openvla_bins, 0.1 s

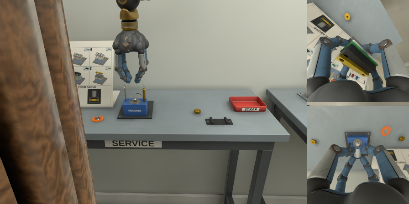R -79 -96 915, 3 90 43, -67 -30 68, 28, tips 0 -24 179, 24 0 178, 0 24 179, -23 0 178. L -428 -112 959, 3 90 43, -5 43 -90, 36, tips 0 30 174, 51 -1 178, 0 -25 173, -52 -1 178. Base. Camera 465, -2 -90 -43

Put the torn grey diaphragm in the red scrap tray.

128 128 128 128 128 128 36 128 128 128 128 128 128 128 128 128 128 128 128 128 128 128 128 128 128 27 128 128 128 128 128 128 128 128 128 128 128 128 128 128 128
